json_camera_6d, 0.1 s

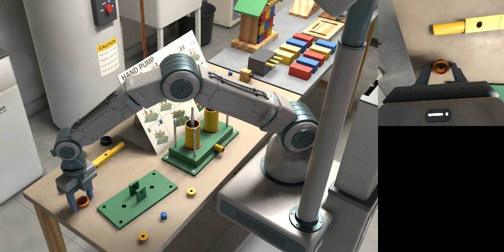R -322 224 1257, 0 79 62, 60 -49 63, 53. Base. Camera 965, 0 -79 -61
{"arm": {"position": [-0.322, 0.224, 1.257], "rotation": [-0.803, -0.370, 0.467, 0.596, -0.493, 0.633], "gripper": 0.053}, "base": [0.000, 0.000, 0.000]}

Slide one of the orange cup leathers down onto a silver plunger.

{"arm": {"position": [-0.322, 0.224, 1.257], "rotation": [-0.803, -0.370, 0.467, 0.596, -0.493, 0.634], "gripper": 0.050}, "base": [0.000, 0.000, 0.000]}
